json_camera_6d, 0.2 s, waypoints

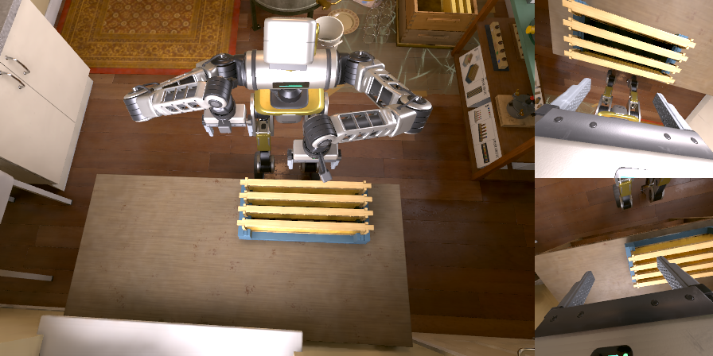R -111 -141 996, 5 33 94, 100 0 -5, 110. L 128 -39 939, 5 33 94, -100 0 5, 110. Base. Camera 1293, -5 -33 -94
{"right": {"position": [-0.111, -0.141, 0.996], "rotation": [0.017, -0.945, 0.326, 0.999, 0.000, -0.050], "gripper": 0.110}, "left": {"position": [0.128, -0.039, 0.939], "rotation": [-0.014, 0.945, -0.326, -0.999, 0.001, 0.048], "gripper": 0.110}, "base": [0.000, 0.000, 0.000]}

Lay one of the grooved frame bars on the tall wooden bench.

{"right": {"position": [-0.110, -0.142, 0.996], "rotation": [0.016, -0.945, 0.326, 0.999, 0.000, -0.050], "gripper": 0.110}, "left": {"position": [0.128, -0.039, 0.939], "rotation": [-0.015, 0.945, -0.327, -0.999, 0.001, 0.047], "gripper": 0.110}, "base": [0.000, 0.000, 0.106]}
